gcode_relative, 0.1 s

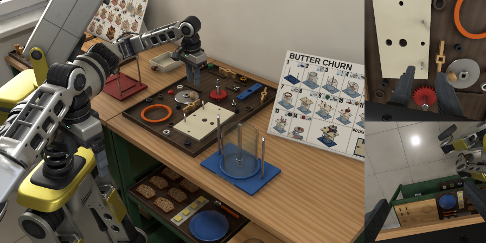R 250 -198 349, 0 0 -100, -91 41 0, 110. L 249 490 165, 0 -1 -100, -84 54 0, 30. Base. Camera 756 -806 970, -33 75 -58, 93 35 -7

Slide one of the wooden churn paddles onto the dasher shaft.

T2 G91 G1 X-5.3 Y5.5 Z-9.7 A0.1 B0.1 C2.4 S30.5
